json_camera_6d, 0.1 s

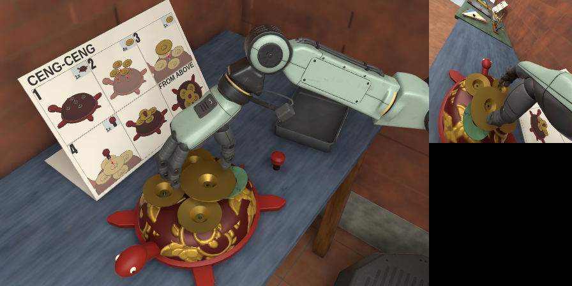R -28 51 793, -4 71 70, -92 25 -31, 90, tips 19 2 149, 31 110 150, 8 112 150, -14 48 80. Camera 741, 0 -70 -71
{"arm": {"position": [-0.028, 0.051, 0.793], "rotation": [0.396, 0.657, -0.641, -0.917, 0.249, -0.310], "gripper": 0.090, "thumb": [0.019, 0.002, 0.149], "index": [0.031, 0.110, 0.150], "middle": [0.008, 0.112, 0.150], "ring": [-0.014, 0.048, 0.080]}}

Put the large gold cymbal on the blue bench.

{"arm": {"position": [-0.024, 0.050, 0.794], "rotation": [0.535, 0.605, -0.590, -0.843, 0.334, -0.421], "gripper": 0.084, "thumb": [0.019, 0.006, 0.149], "index": [0.031, 0.106, 0.150], "middle": [0.008, 0.107, 0.150], "ring": [-0.014, 0.048, 0.080]}}
